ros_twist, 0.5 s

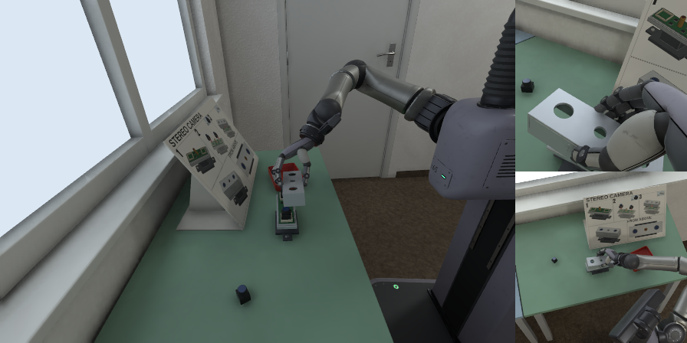R 483 60 132, -4 62 -78, 100 6 0, 41, tips 13 15 105, 18 69 105, 3 69 105, -11 69 102. Base. Camera 484 576 458, 14 -86 -49, -99 -11 -10

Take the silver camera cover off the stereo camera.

twist: {linear: {x: -0.132, y: -0.006, z: -0.117}, angular: {x: 0.00, y: 0.00, z: 0.00}}
gripper: {position: 0.027}
thumb: {thumb_x: 0.000, thumb_y: 0.000, thumb_z: 0.000}
index: {index_x: 0.000, index_y: 0.000, index_z: 0.000}
middle: {middle_x: 0.000, middle_y: 0.000, middle_z: 0.000}
ring: {ring_x: 0.000, ring_y: 0.000, ring_z: 0.000}
cmd_vel: {linear: {x: 0.000, y: 0.000}, angular: {z: 0.000}}
